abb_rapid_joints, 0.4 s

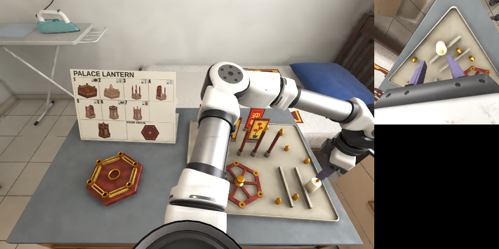R joints 8 102 100 97 80 79 23, 546 -435 118, 1 0 -100, -82 57 -1, 52. Torso joints 635. Base. Head 0 47. Camera 250 0 646, 68 0 -73, 0 -100 0
MoveAbsJ [7.6,101.8,99.7,96.7,79.7,79.2,22.7], vmax, fine, tool0;
g_MoveTo 52.4;
Set_torso [634.6];
Set_base [0.0,0.0,0.0];
Set_head [0.1,47.1];

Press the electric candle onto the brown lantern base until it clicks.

MoveAbsJ [7.6,102.3,99.9,97.7,79.4,78.9,16.3], vmax, fine, tool0;
Set_base [-0.1,0.0,0.0];
